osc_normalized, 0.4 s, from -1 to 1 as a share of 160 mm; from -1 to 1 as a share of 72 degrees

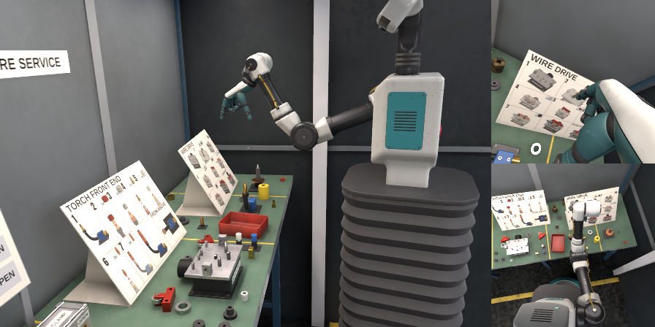R 591 -154 370, 0 0 -100, 100 0 0, 72, tips 15 -12 123, 15 105 124, 6 44 82, -11 40 76, -21 39 80. Base. Camera -23 1192 600, 38 -88 -27, -92 -38 -4

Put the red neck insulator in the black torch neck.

[0.001, -0.008, -0.006, 0.000, 0.000, 0.000, -0.46, 0.001, 0.018, 0.006, -0.003, -0.038, 0.005, -0.001, 0.004, -0.028, 0.001, 0.000, -0.009, 0.000, 0.004, -0.026, 0.000, 0.000, 0.000]
